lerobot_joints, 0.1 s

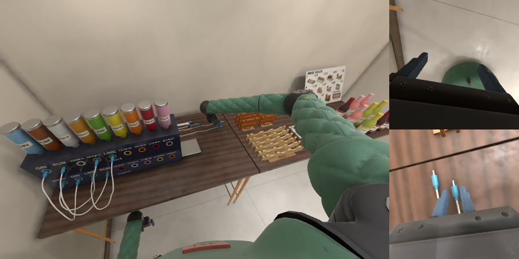R joints 71 41 -101 77 57 -84 136, 849 -414 839, 1 -50 -87, -100 -2 0, 26. L joints -12 5 -6 80 4 -67 6, 440 243 429, 0 0 -100, 0 -100 0, 110. Torso joints 853. Base. Camera 139 -25 1612, 66 -19 -72, -28 -96 0
{"right_j1.pos": 70.8, "right_j2.pos": 40.7, "right_j3.pos": -101.5, "right_j4.pos": 77.1, "right_j5.pos": 56.8, "right_j6.pos": -84.1, "right_j7.pos": 136.0, "right_grip.pos": 23, "left_j1.pos": -12.2, "left_j2.pos": 5.1, "left_j3.pos": -6.4, "left_j4.pos": 79.9, "left_j5.pos": 3.9, "left_j6.pos": -66.9, "left_j7.pos": 5.9, "left_grip.pos": 100, "t1.pos": 852.8, "forward.pos": 0.0, "left.pos": 0.0, "turn_left.pos": 0.0}

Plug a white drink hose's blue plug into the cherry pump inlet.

{"right_j1.pos": 70.4, "right_j2.pos": 40.6, "right_j3.pos": -101.3, "right_j4.pos": 76.5, "right_j5.pos": 56.8, "right_j6.pos": -83.9, "right_j7.pos": 136.1, "right_grip.pos": 23, "left_j1.pos": -12.2, "left_j2.pos": 5.1, "left_j3.pos": -6.4, "left_j4.pos": 79.9, "left_j5.pos": 3.9, "left_j6.pos": -66.9, "left_j7.pos": 5.9, "left_grip.pos": 100, "t1.pos": 852.8, "forward.pos": 0.0, "left.pos": 0.0, "turn_left.pos": 0.0}
